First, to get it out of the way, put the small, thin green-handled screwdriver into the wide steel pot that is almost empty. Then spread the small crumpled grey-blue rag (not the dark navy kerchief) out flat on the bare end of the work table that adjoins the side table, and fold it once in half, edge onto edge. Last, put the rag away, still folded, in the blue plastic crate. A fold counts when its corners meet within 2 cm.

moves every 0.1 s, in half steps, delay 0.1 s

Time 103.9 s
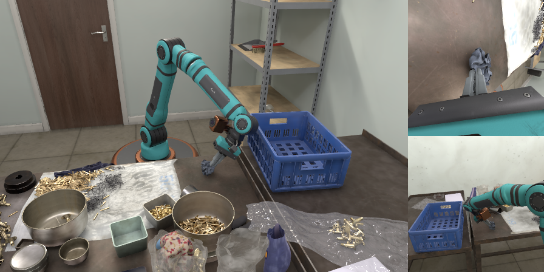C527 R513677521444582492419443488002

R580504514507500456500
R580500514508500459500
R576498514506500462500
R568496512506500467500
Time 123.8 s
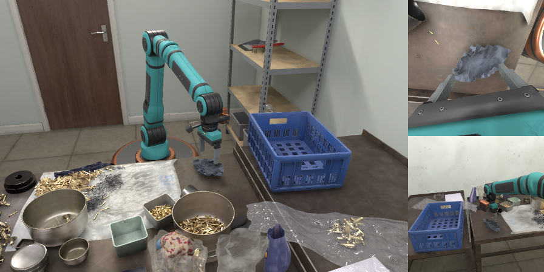C527 R508662517500600500447500585100

R504504505500550500460
R507510508498580499460
R509514509498598499460
R508516511496610500461
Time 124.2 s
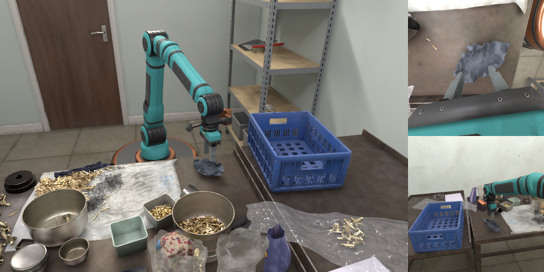C527 R509663517500600500467500594047

R509516509496614500500
R507516508496608500500
R505518507496594498500
R504532506498562499500
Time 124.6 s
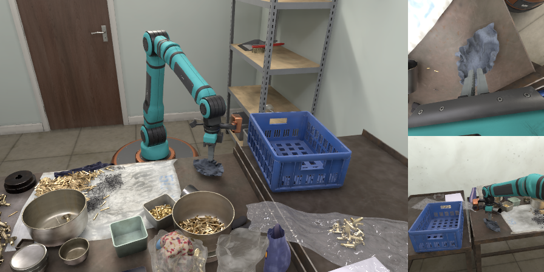C527 R510666518499600498528502596007

R504548506498532499500
R502562505
R501566503
R498562504
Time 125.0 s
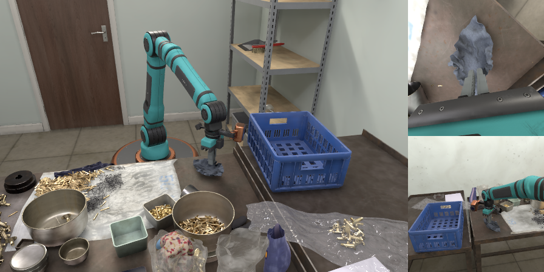C527 R511673519498600498553503585007

R499552502
R497534501
R497518501
R497504501500500500497
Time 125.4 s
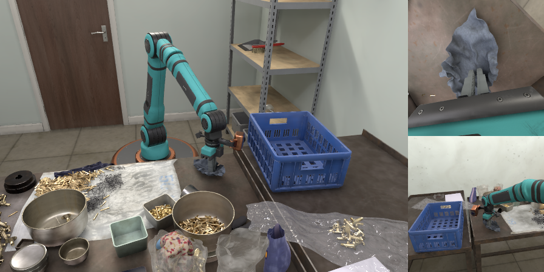C527 R511682519498600498553503585007

hold
R497504501500500500508
hold
hold
